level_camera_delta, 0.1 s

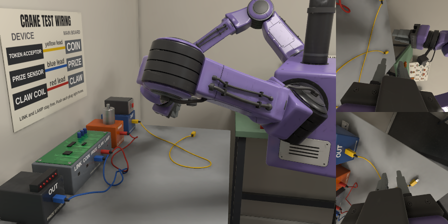R 13 349 1184, -16 99 3, 87 13 47, 26. L 21 286 1019, 24 52 82, 42 -82 40, 32. Base. Camera 433, 0 28 96, 100 0 0

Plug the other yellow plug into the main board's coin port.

R557511496493544486500 L500500501500500500500 B500500500
